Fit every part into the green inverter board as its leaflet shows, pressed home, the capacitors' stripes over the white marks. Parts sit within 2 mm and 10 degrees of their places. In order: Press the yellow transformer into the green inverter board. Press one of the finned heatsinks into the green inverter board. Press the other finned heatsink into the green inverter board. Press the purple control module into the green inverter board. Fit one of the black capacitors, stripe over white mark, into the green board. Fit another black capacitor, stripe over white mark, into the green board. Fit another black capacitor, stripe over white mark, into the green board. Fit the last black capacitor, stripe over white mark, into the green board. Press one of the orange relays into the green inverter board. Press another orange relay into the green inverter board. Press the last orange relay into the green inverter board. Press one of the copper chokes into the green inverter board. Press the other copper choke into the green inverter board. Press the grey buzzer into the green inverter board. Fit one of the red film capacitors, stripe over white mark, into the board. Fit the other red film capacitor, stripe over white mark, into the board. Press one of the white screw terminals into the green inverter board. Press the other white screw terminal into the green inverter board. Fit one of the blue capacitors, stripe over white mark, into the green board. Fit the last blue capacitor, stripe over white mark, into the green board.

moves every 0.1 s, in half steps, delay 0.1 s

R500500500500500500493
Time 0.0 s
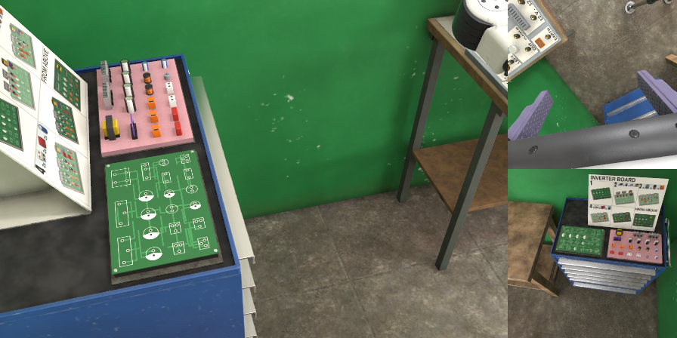C544 R652646515500600500490500400110e590615455

R487498496e490490490
R465496490500498503486e476474473
R446494483501496504500e466472463
R438492481500494506490e463482463
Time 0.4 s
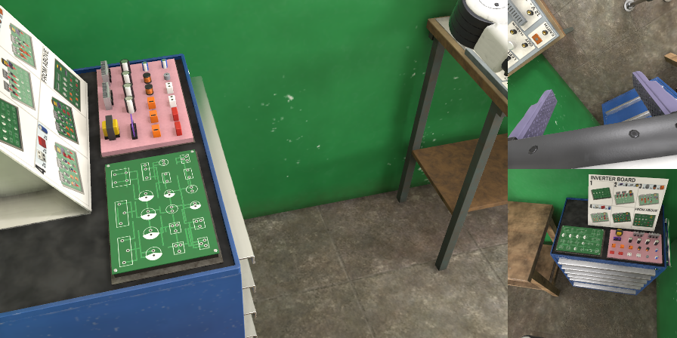C544 R646646513498600500491500400096e586611451

R432490481499494504500e462490465
R426486481500494506493
R421488475500494506500
R416490471500494506494
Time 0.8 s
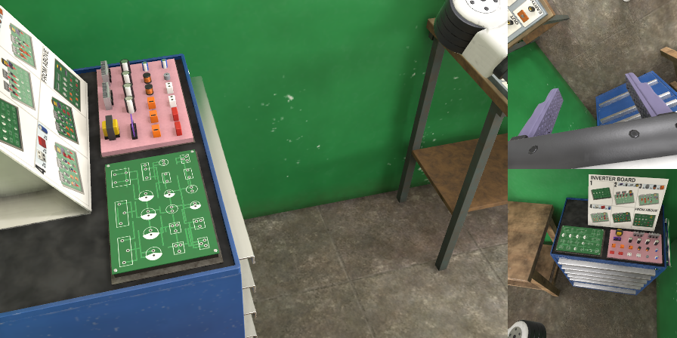C544 R631643509495600500496500400082e577610443

R414492468500492506500
R411490465500492508493e457492444
R408490462500492508500e459488439
R408490459499492507493
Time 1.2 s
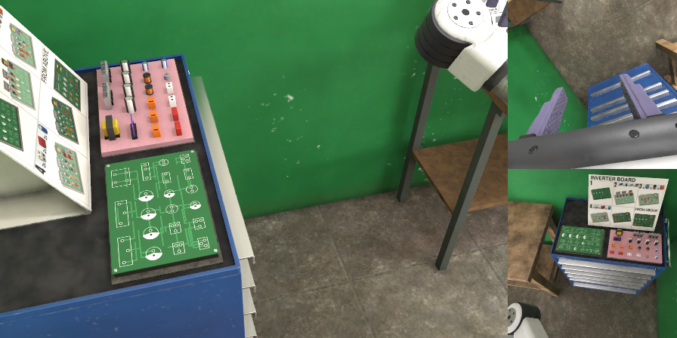C544 R612641502490599500501501400069e567609431

R406488458499492507500
R405486454500492508493
R405486448499490510500
R406488444499490510493e470492425
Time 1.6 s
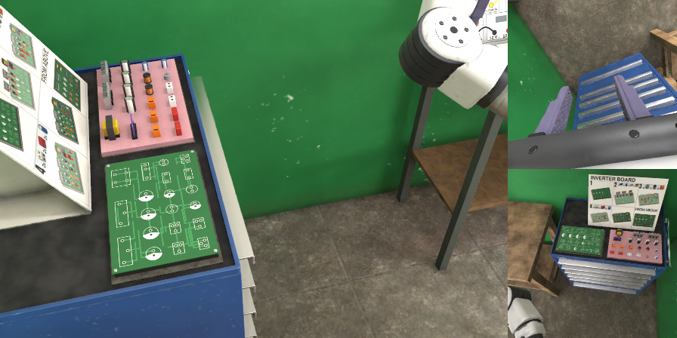C544 R592639493484599500507501400055e559608418

R409488438500492508500e478472411
R413486434500492508493e485464404
R419486431499490510500e488476410
R423488430500490511493e488492418
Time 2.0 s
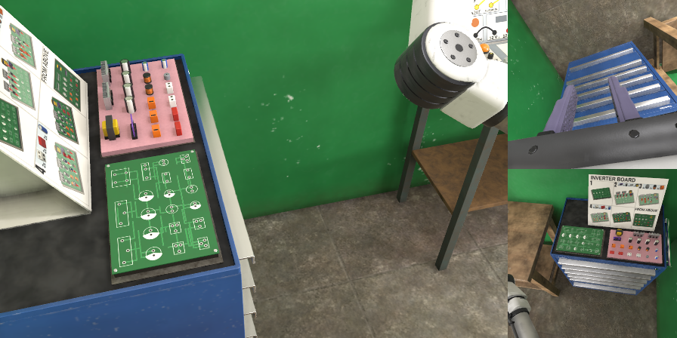C544 R574636479478598498514501401041e555603399

R425490428501490510500e488502418
R425492423500490508493e491504415
R425490417500490508500
R427490414499490510494
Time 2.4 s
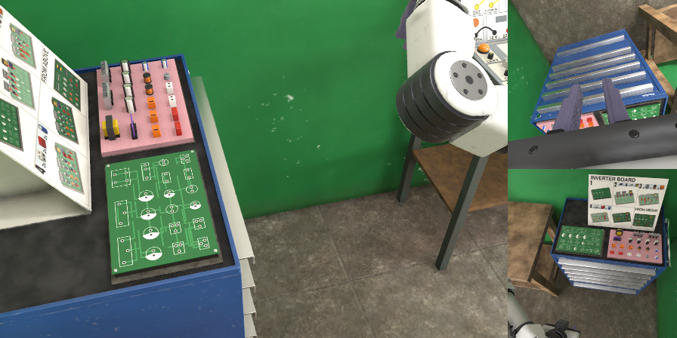C544 R558634464472596497520503402027e553604381

R430490411499490510500e509500408
R432490407500490508493e525480398
R437488404500490508500e531482398
R441490403500492508494e528498407
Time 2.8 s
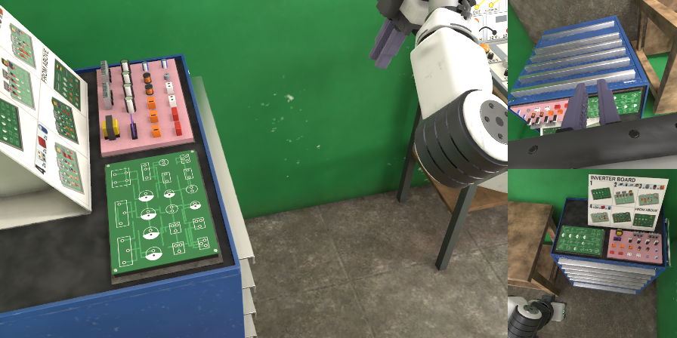C544 R544632444466594495527505404014e557602361

R444492406500492508500
R446490407499492507494
R450490411499492507500
R454494413500490508500e532508431
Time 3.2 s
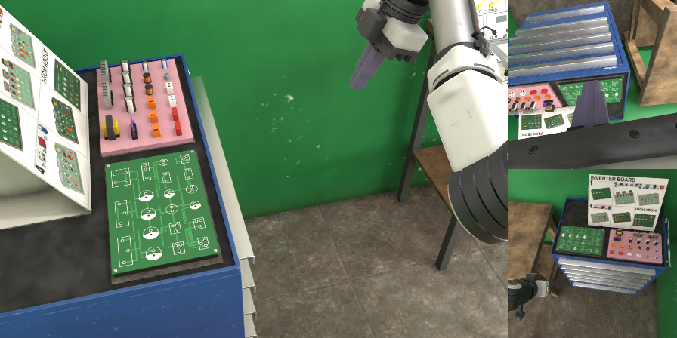C544 R532630425461592494532507405000e561606344

R460496415500492508500e551486429
R464494417499492507500e552486433
R467494420499492507500e542502443
R467494422500494506500e534516449
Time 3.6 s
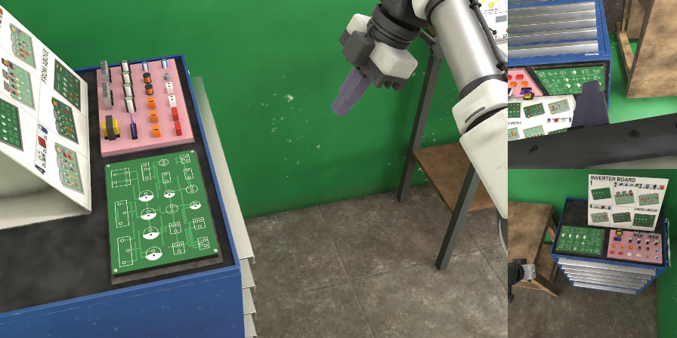C544 R525629408457590491537509408000e571605330

R468494427500494506500e532518453
R471494429500494506500e529516459
R477494435500494506500e528516463
R483496441e527514467
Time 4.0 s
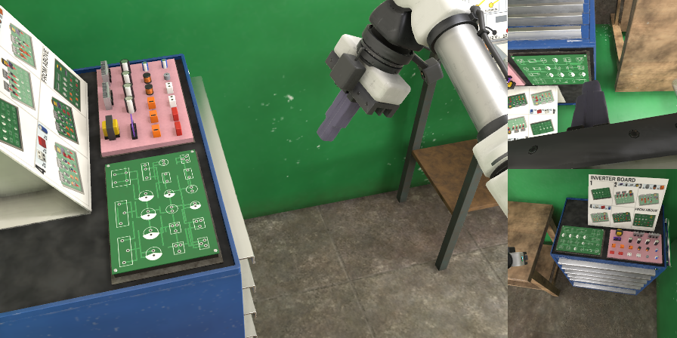C544 R518628393454588490540511409000e577609321

R488498458500498503500
R494500480
hold
hold
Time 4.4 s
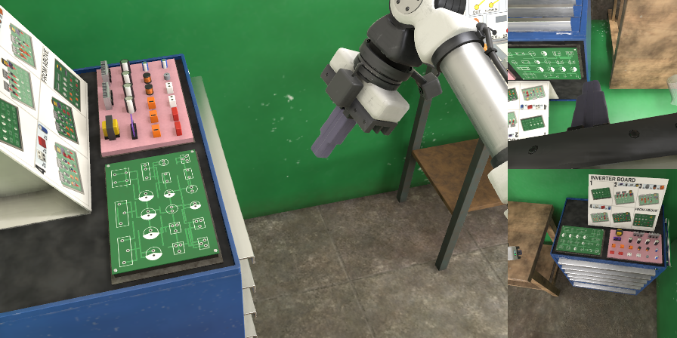C544 R517628388453587489541511409000e580611318

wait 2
B502499500
B506495500
B512490500
B519485500
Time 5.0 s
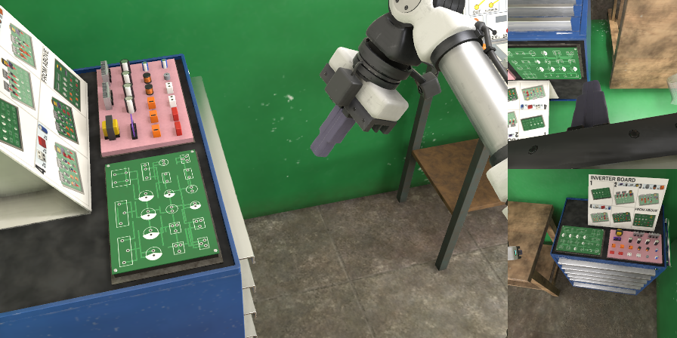C544 R516627389453587489541511409000e577610320

B526480500
B531476501
B536472501
B541468500
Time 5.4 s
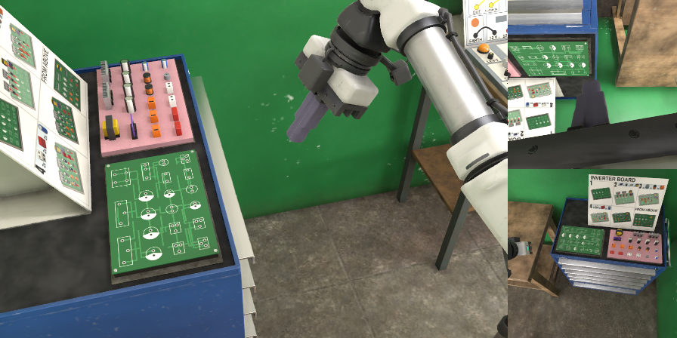C544 R505628398453587489541511410000e566610330

B546464500
B550462501
B553459501
B555457501
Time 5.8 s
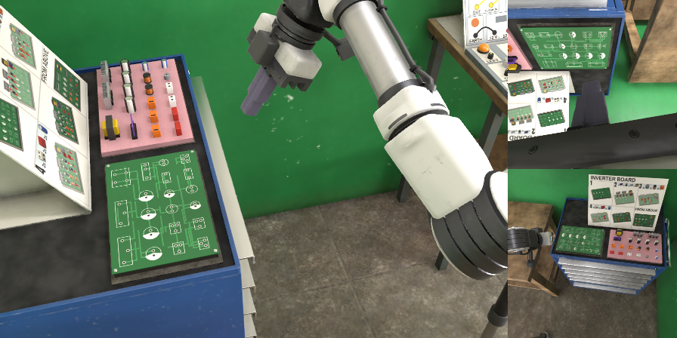C544 R487628415453587489541511410000e548610348

B556456500
B557455500
B558455501
B558455501
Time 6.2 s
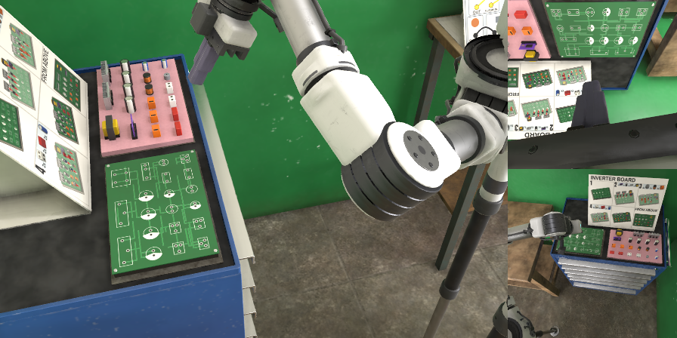C544 R466628436453587489541511410000e526610369

B557456501
B555457500
B553459501
B549462501
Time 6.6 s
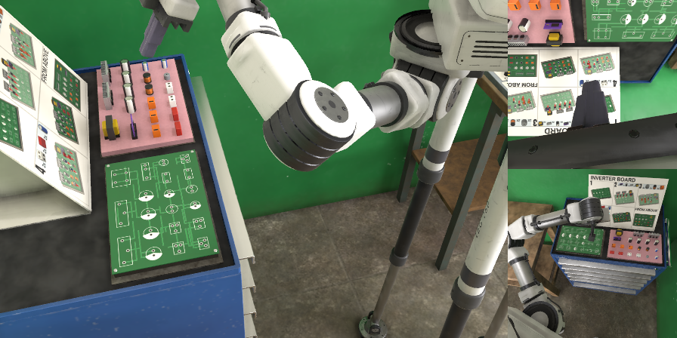C544 R444628456453588489542511410000e505610389

B545465501
B541468500
R501498499 B536472500
B531476500
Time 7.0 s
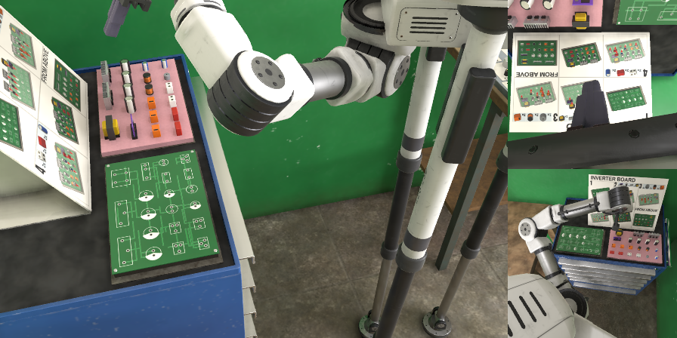C544 R427628471453588489542511410000e489610404

B525480500
B519485500
B513490500
hold
